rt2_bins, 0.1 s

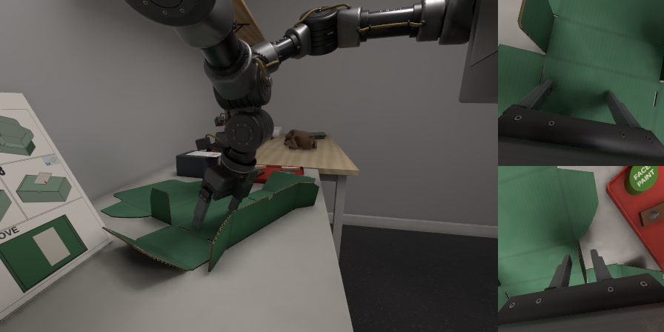R 634 -91 857, 17 -3 -98, -16 -99 0, 36. L 556 84 818, 43 -7 -90, -16 -99 0, 99. Base. Camera 226 538 1052, 47 -85 -22, -87 -49 1

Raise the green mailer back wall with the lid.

0 128 128 128 127 128 128 171 128 128 128 128 127 128 24 128 128 128
